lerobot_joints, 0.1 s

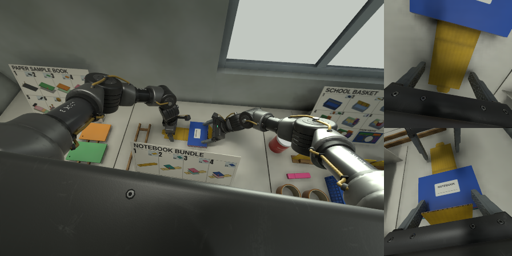R joints 52 13 -101 54 -26 19 36, 505 -2 41, -3 71 -70, 100 4 0, 99. L joints 61 15 -109 64 -54 -14 52, 499 173 20, 0 0 -100, -100 -4 0, 96. Torso joints 906. Base. Head 9 62. Camera 113 9 823, 47 7 -88, 15 -99 0
{"right_j1.pos": 52.3, "right_j2.pos": 12.8, "right_j3.pos": -100.8, "right_j4.pos": 53.8, "right_j5.pos": -26.1, "right_j6.pos": 19.1, "right_j7.pos": 36.1, "right_grip.pos": 90, "left_j1.pos": 61.3, "left_j2.pos": 14.7, "left_j3.pos": -109.3, "left_j4.pos": 63.6, "left_j5.pos": -54.4, "left_j6.pos": -13.7, "left_j7.pos": 51.5, "left_grip.pos": 88, "t1.pos": 906.2, "forward.pos": 0.0, "left.pos": 0.0, "turn_left.pos": 0.0, "pan.pos": 8.5, "tilt.pos": 62.0}

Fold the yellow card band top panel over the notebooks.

{"right_j1.pos": 52.1, "right_j2.pos": 12.5, "right_j3.pos": -100.9, "right_j4.pos": 53.2, "right_j5.pos": -26.1, "right_j6.pos": 19.1, "right_j7.pos": 36.0, "right_grip.pos": 90, "left_j1.pos": 60.8, "left_j2.pos": 14.0, "left_j3.pos": -109.4, "left_j4.pos": 62.1, "left_j5.pos": -54.0, "left_j6.pos": -13.3, "left_j7.pos": 51.0, "left_grip.pos": 88, "t1.pos": 905.9, "forward.pos": -0.1, "left.pos": 0.0, "turn_left.pos": 0.0, "pan.pos": 8.5, "tilt.pos": 62.0}
